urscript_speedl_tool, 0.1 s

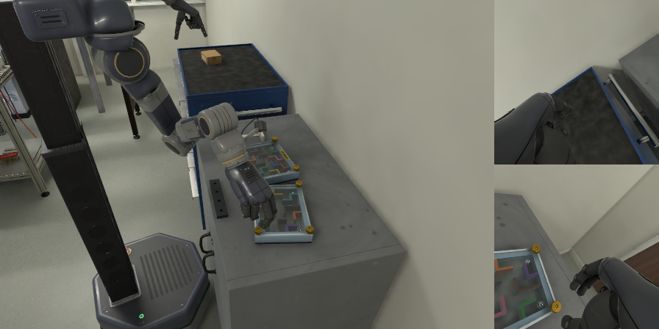R 23 541 526, 0 100 0, 65 0 -76, 37, tips 15 21 125, 24 73 125, 6 73 126, -10 40 66, -21 39 60. L -221 341 1309, 0 100 0, -94 0 -33, 71, tips 15 12 123, 15 -104 124, 6 -44 74, -10 -41 66, -21 -39 60. Base. Camera 643, 0 60 80, 100 0 0

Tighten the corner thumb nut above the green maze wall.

speedl(in_tool([-0.086, -0.017, -0.151, 0.00, -0.01, -0.44]), a=5) # right
rq_move(132) # right
set_thumb([0.000, -0.018, 0.000]) # right
set_index([-0.001, 0.014, 0.000]) # right
set_middle([0.001, 0.019, 0.000]) # right
set_ring([0.000, 0.000, 0.000]) # right
set_little([0.000, 0.000, 0.000]) # right
speedl(in_tool([0.000, 0.000, 0.000, 0.00, 0.00, 0.00]), a=5) # left
rq_move(66) # left
set_thumb([0.000, 0.000, 0.000]) # left
set_index([0.000, 0.000, 0.000]) # left
set_middle([0.000, 0.000, 0.000]) # left
set_ring([0.000, 0.000, 0.000]) # left
set_little([0.000, 0.000, 0.000]) # left
set_base([0.000, 0.000, 0.00])
